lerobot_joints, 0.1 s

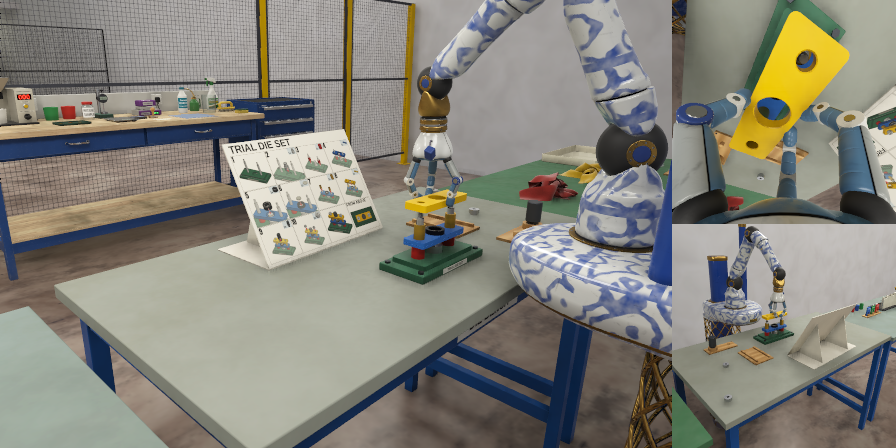R joints -34 19 -26 119 10 47 1, 430 67 155, -4 -2 -100, 100 0 -4, 48, tips 0 -47 147, 16 19 143, -16 19 143. Torso joints 591. Base. Camera -200 1027 442, 66 -69 -30, -72 -70 1
{"j1.pos": -33.7, "j2.pos": 18.7, "j3.pos": -26.5, "j4.pos": 118.8, "j5.pos": 10.2, "j6.pos": 47.1, "j7.pos": 1.0, "grip.pos": 34, "thumb_x.pos": 0.0, "thumb_y.pos": -46.7, "thumb_z.pos": 146.6, "index_x.pos": 15.9, "index_y.pos": 18.8, "index_z.pos": 142.7, "middle_x.pos": -16.1, "middle_y.pos": 18.6, "middle_z.pos": 142.8, "t1.pos": 591.2, "forward.pos": 0.0, "left.pos": 0.0, "turn_left.pos": 0.0}

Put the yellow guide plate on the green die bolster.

{"j1.pos": -33.6, "j2.pos": 20.3, "j3.pos": -26.0, "j4.pos": 119.3, "j5.pos": 10.5, "j6.pos": 45.3, "j7.pos": 1.2, "grip.pos": 24, "thumb_x.pos": 0.0, "thumb_y.pos": -16.8, "thumb_z.pos": 138.2, "index_x.pos": 9.9, "index_y.pos": -0.1, "index_z.pos": 135.7, "middle_x.pos": -10.0, "middle_y.pos": -1.3, "middle_z.pos": 135.8, "t1.pos": 591.6, "forward.pos": 0.0, "left.pos": 0.0, "turn_left.pos": 0.0}
